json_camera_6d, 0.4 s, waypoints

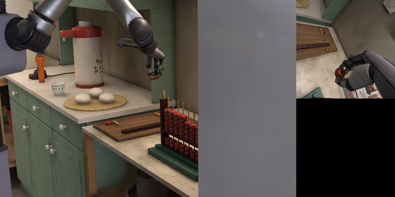R 22 -79 1735, 3 97 25, 58 -22 78, 16, tips 12 25 104, 20 55 105, 5 52 104, -8 36 47. Base. Camera 628, -3 -97 -25
{"arm": {"position": [0.022, -0.079, 1.735], "rotation": [-0.815, -0.126, 0.566, 0.579, -0.221, 0.785], "gripper": 0.016, "thumb": [0.012, 0.025, 0.104], "index": [0.020, 0.055, 0.105], "middle": [0.005, 0.052, 0.104], "ring": [-0.008, 0.036, 0.047]}, "base": [0.000, 0.000, 0.000]}

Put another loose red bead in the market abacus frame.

{"arm": {"position": [0.063, -0.075, 1.670], "rotation": [-0.628, -0.177, 0.758, 0.778, -0.181, 0.602], "gripper": 0.002, "thumb": [0.014, 0.035, 0.101], "index": [0.019, 0.046, 0.102], "middle": [0.005, 0.049, 0.103], "ring": [-0.008, 0.037, 0.047]}, "base": [0.000, 0.000, 0.000]}
